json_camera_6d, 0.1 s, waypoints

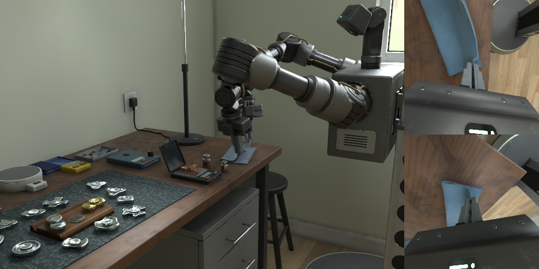R 175 9 1628, 6 100 -1, 99 -6 13, 3. L 126 52 1469, 21 88 43, 72 16 -68, 3. Camera 482, -2 -97 -26
{"right": {"position": [0.175, 0.009, 1.628], "rotation": [-0.129, 0.021, 0.991, 0.990, -0.060, 0.130], "gripper": 0.003}, "left": {"position": [0.126, 0.052, 1.469], "rotation": [0.664, -0.450, 0.597, 0.717, 0.160, -0.678], "gripper": 0.003}}

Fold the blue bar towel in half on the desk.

{"right": {"position": [0.185, 0.033, 1.632], "rotation": [-0.186, 0.025, 0.982, 0.979, -0.076, 0.188], "gripper": 0.003}, "left": {"position": [0.136, 0.076, 1.473], "rotation": [0.704, -0.448, 0.551, 0.673, 0.173, -0.719], "gripper": 0.002}}
